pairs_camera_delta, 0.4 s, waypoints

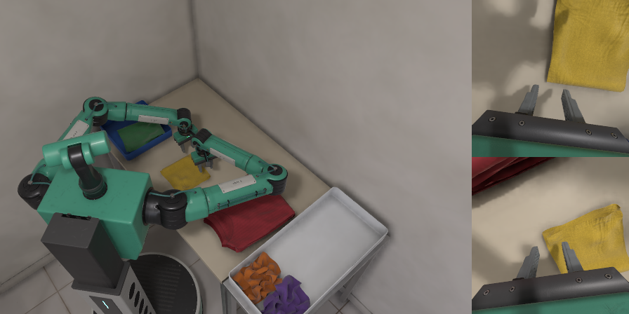R -142 50 1829, 0 61 79, -90 35 -26, 42. L -235 -46 1911, 0 62 79, -81 46 -36, 42. Base. Camera 1543, 0 -61 -79

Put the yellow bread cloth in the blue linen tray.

R: position x=-3 y=+6 z=+13 rotation rx=-0.3 ry=-4.5 rz=-5.5 | L: position x=+6 y=+15 z=+5 rotation rx=-0.1 ry=-4.6 rz=-5.6 | base forward=+0 left=+0 turn_left=+0.0
